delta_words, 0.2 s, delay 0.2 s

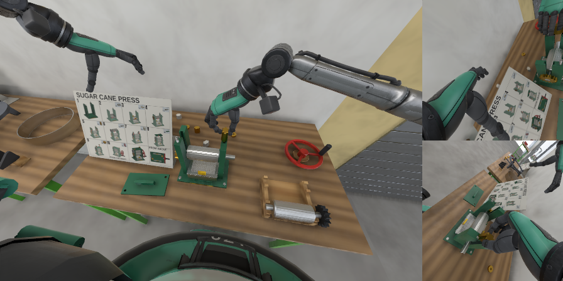R 39 314 305, 9 99 6, -99 8 14, 22, tips 23 30 127, 23 59 123, 4 75 125, -13 76 122, -28 78 109. L -291 223 424, 0 100 0, -72 0 -70, 96, tips 15 32 111, 21 -125 111, 4 -126 112, -13 -126 109, -29 -120 89. Base. Head 10 48. Camera 572, -1 77 64, 100 1 0

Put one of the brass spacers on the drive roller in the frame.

R down 7 near 1 tipright 1 close 15t501512497i499490496m500500500r500501500 L right 0t500500500m500500500r500500501l500499498 B500500500
